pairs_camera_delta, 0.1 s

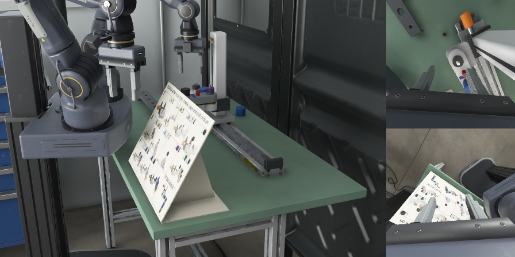R -172 -88 1211, 2 94 35, -86 -16 48, 60. L -9 -219 1821, 3 93 35, 97 6 -24, 64. Base. Camera 664, -2 -94 -34

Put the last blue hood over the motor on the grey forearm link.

R: position x=+0 y=+0 z=+0 rotation rx=-0.1 ry=+0.0 rz=+0.0 | L: position x=-11 y=-2 z=+54 rotation rx=+0.4 ry=+1.3 rz=+0.8
